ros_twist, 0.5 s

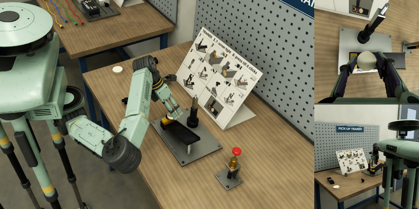R 635 32 127, 45 -11 -89, 38 -88 30, 53. Base. Camera 469 -876 1037, 8 72 -69, 99 -10 1

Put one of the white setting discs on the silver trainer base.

twist: {linear: {x: 0.021, y: -0.058, z: -0.034}, angular: {x: -0.05, y: -0.02, z: -0.02}}
gripper: {position: 0.044}
cmd_vel: {linear: {x: 0.000, y: 0.000}, angular: {z: 0.000}}
